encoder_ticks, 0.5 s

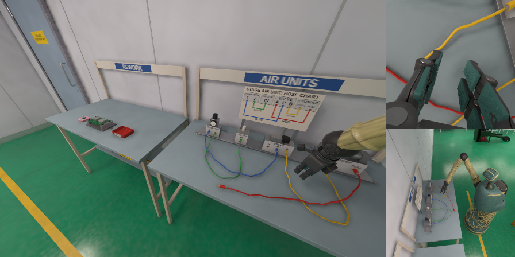R joints 157 19 -4 125 -58 -18 3, 655 -358 116, 33 -6 -94, 55 -80 25, 35. Torso joints 581. Base. Camera 136 24 600, 81 24 -54, 28 -96 0
3839,2267,2001,3472,1393,1846,2079,35,581,0,0,2048

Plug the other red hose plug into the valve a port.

3841,2152,2098,3573,1335,1937,2068,45,580,0,0,2048
